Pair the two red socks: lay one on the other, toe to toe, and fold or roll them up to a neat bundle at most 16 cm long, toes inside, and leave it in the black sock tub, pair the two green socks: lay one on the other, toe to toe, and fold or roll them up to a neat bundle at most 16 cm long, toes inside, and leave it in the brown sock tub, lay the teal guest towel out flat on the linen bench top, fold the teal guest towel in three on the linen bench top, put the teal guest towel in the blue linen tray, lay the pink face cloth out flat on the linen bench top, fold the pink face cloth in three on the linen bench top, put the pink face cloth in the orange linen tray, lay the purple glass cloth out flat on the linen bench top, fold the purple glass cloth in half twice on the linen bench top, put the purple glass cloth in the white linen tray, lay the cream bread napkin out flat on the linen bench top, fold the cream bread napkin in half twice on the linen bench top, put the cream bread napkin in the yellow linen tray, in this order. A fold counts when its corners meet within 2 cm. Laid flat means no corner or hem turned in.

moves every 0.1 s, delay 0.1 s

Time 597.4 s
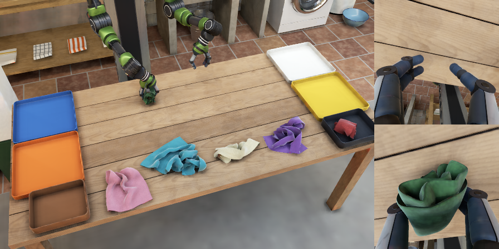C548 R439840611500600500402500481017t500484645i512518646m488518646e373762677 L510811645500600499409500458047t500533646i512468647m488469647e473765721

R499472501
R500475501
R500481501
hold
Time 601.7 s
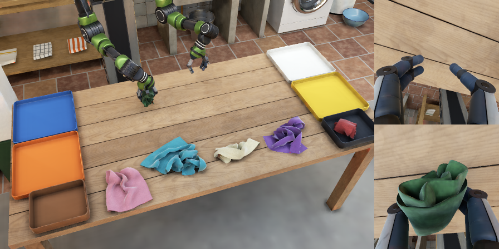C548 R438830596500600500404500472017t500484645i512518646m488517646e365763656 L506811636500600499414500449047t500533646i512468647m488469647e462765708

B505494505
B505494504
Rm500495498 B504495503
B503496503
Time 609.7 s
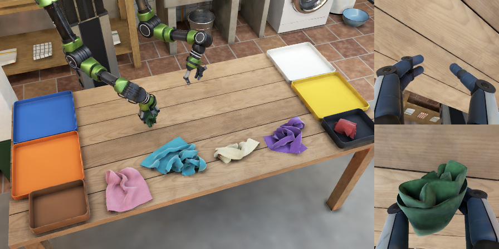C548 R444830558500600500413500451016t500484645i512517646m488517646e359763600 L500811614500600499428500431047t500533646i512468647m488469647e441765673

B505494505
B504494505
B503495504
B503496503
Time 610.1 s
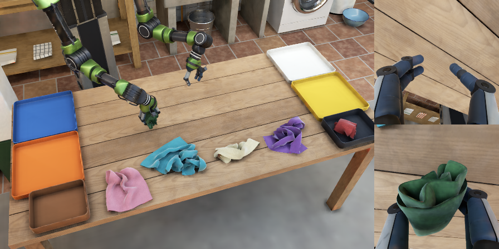C548 R445830556500600500414500449016t500484645i512517646m488517646e359763597 L500811612500600500429500429047t500533646i512468647m488469647e440765671

hold
hold
hold
hold
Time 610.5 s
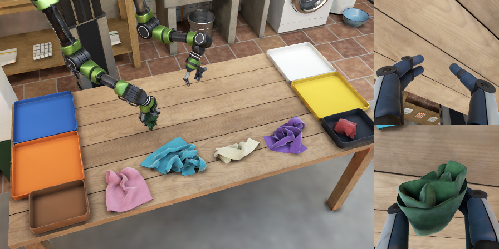C548 R445830555500600500414500449016t500484645i512517646m488517646e359763595 L500811612500600500429500429047t500533646i512468647m488469647e439765670

R495489494499501499500 L499495494499499499500
R490479486497503498500 L498490486498498497500
R484465476495505497500 L497483477497497496500
R479456470494507497500 L496479472496496495500
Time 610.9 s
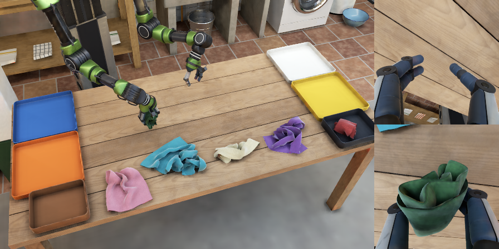C548 R444827554501600499414500450016t500484645i512517646m488517646e358763596 L500810610501600499430500429047t500533646i512468647m488469647e439765669

R474452464493508497500 L495477468495496494500
R470453462493508497500 L494477466495496494500
R466459458494510498500 L492477463495496495500
R463468454495511498500 L489479462495495496500
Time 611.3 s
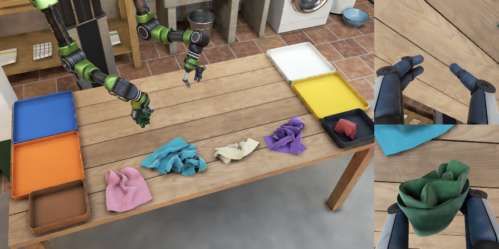C548 R437813543504600492410500457016t500484645i512517646m488517646e353764596 L499803600507600495433501426047t500533646i512468647m488469647e439765667

R461478451496513499500 L487481461495495497500
R460486448497513499500 L486484462495495498500
R461488446497513499500 L485486464496496498500
R462488444496512499500 L486487467496496498500
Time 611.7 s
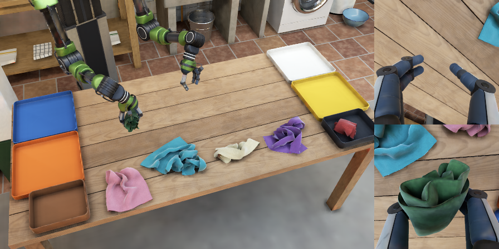C548 R426805527505599486405501469016t500484645i512517646m488517646e350764594 L496797588512599490437500422047t500533646i512468647m488469647e439764664

R463487444495511499500 L487487470497496498500
R464486443494509499500 L489488472497496498500
R464486444494508499500 L490489474497497498500
R464485444494508499500 L490490476497497498500
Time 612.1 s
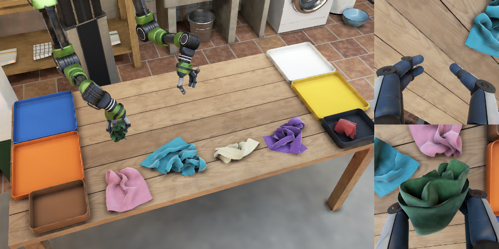C548 R414801508505598482402501481016t500484645i512517646m488517646e349763587 L493793577514598488441498419047t500533646i512468647m488469647e439763660

R463485444494508499500 L491491478498497497500
R462486445494507499500 L491491478498497497500
R460488446494506500500 L492492480498497497500
R458489446494506500500 L493492481498497498500
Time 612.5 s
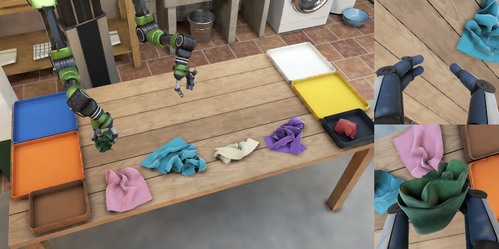C548 R403797490504597475401502489015t500484644i512517646m488517646e348760579 L490791569517597486444498417047t500533646i512468647m488469647e439763657

R457490447495506500500 L493492482498497498500
R456490449495506500500 L494492482498497497500
R455491451495506500500 L494493483
R453491452495505501500 L494494483499498497500
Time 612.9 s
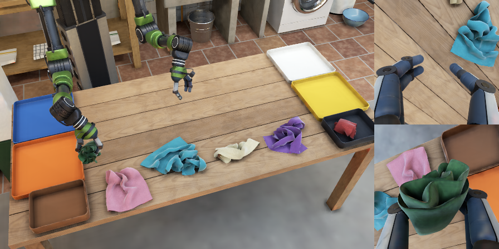C548 R390794472503595470400502496015t500485644i512517646m488517646e346756570 L488788563520597485446498416047t500533646i512468647m488469647e439762654

R451493453496505501500 L494495484499498497500
R449494455496505501500 L494495485499498497500
R447496457496505501500 L495495485499498497500
R447497460497505501500 L495495486499498498500
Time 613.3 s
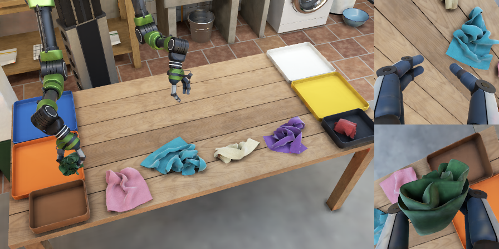C548 R374792456500594466400501501015t500485644i512517646m488517646e342751560 L486787557524596485448499414047t500533646i512468647m488469647e439761651

R453498468498504501500 L496496489499498498500
R464498476498504500500 L497497492
R478498487 L499498495499499499500
hold
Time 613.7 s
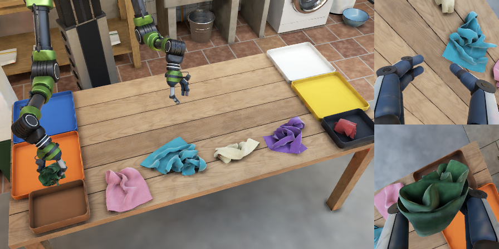C548 R359792444498593463400500506015t500485644i512517646m488517646e336745552 L485786552526595485450500413047t500533646i512468647m488469647e438760648

R496498500 L500499501
hold
hold
hold
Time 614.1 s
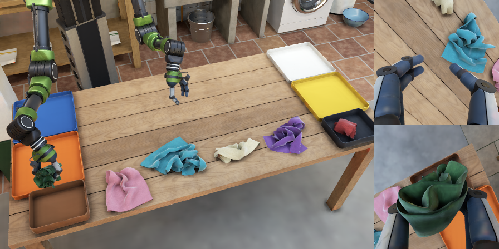C548 R356791442498593463400501507015t500485644i512517646m488517646e335744551 L485785552527595484451500413047t500533646i512468647m488469647e438760648

hold
hold
R501498502 L501500502
R502498503 L502500503
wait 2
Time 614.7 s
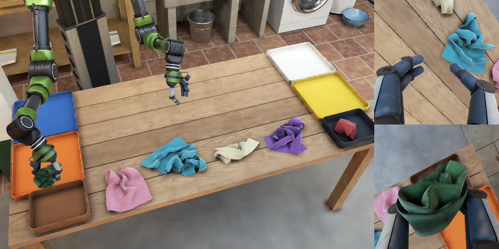C548 R356791442498593463400501507015t500485644i512517646m488517646e335744551 L485785552527595484451500413047t500533646i512468647m488469647e438760648

hold
hold
R500500501 L500501501
R500506501e501505498 L500507501e501507498
R500514501e501514498 L500515502e501515498
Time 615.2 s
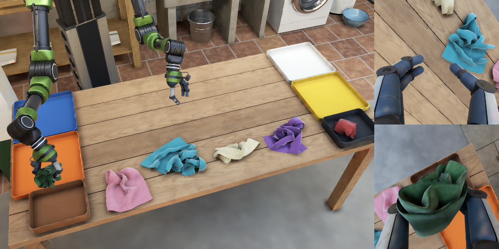C548 R357792442498593463400501507015t500485644i512517646m488517646e336744551 L485786552527595484451500413047t500533646i512468647m488469647e438760648

R500524502e501522498 L500524502e501523499
R500531502e501525499 L501531501e500527500
R500531502e501526499 L501531501e500527499
R500528502e501526498 L500529501e500527499
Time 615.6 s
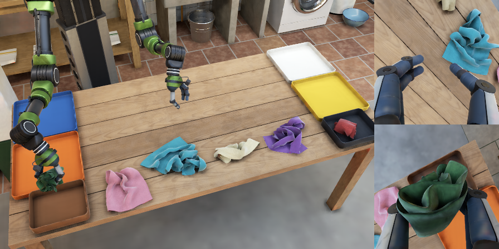C548 R357800442498593463400501507015t500485644i512517646m488517646e336750551 L485794552527595484451500413047t500533646i512468647m488469647e438766648

R500526502e501526498 L500528502e501527499
R500525502e501526498 L500527502e501527499
R500526502e501526498 L500527502e501527499
R500525501e501526498 L500526502e501527498
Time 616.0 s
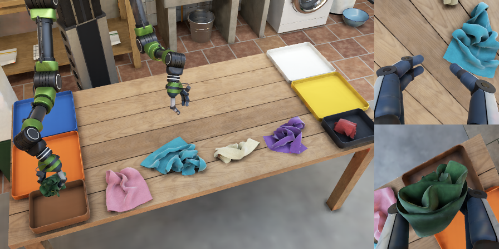C548 R357809442498593463400501507015t500485644i512517646m488517646e336759551 L485803552527595484451500413047t500533646i512468647m488469647e438775648

R500522501e501526498 L500523502e501527497
R500515501e501521498 L500515501e502522497
L500507501
hold
